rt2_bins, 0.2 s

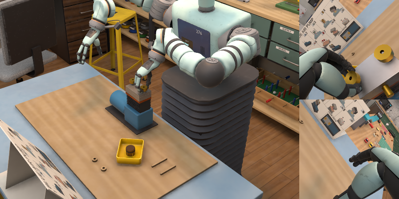R 473 -210 1049, 0 0 -100, 99 17 0, 81, tips 12 -10 103, 18 89 104, 3 89 105. L 401 40 1000, 0 0 -100, -100 -7 0, 21, tips 13 -22 104, 18 -56 105, 3 -56 105. Base. Camera 1162 1009 1767, -53 -65 -55, -78 63 1

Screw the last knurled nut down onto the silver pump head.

0 128 128 128 128 128 128 0 128 128 128 128 128 128 128 128 128 128 128 128 127 130 40 234 128 128 128 128 128 128 128 128 128 128 128 128
